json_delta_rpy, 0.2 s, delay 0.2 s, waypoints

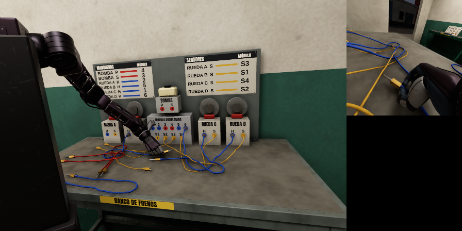R 185 -532 13, -2 -50 -87, -100 6 -1, 1, tips 15 29 91, 16 46 91, 5 38 53, -9 36 47, -18 35 43. Base. Camera -688 -199 423, 88 -41 -22, -44 -90 -7

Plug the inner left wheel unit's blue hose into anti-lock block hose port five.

{"arm": {"position": {"x": -2.4, "y": -0.1, "z": -4.9}, "rotation": {"roll": 0.0, "pitch": 0.3, "yaw": 0.0}, "grip": 0.00, "thumb": {"thumb_x": 1.0, "thumb_y": 8.0, "thumb_z": -4.0}, "index": {"index_x": 2.0, "index_y": -7.0, "index_z": -4.0}, "middle": {"middle_x": -0.1, "middle_y": -1.0, "middle_z": 1.2}, "ring": {"ring_x": -0.2, "ring_y": 0.2, "ring_z": -0.3}, "little": {"little_x": 0.4, "little_y": 0.1, "little_z": 0.1}}, "base": {"forward": 0.1, "left": 0.1, "turn_left": 0.0}}
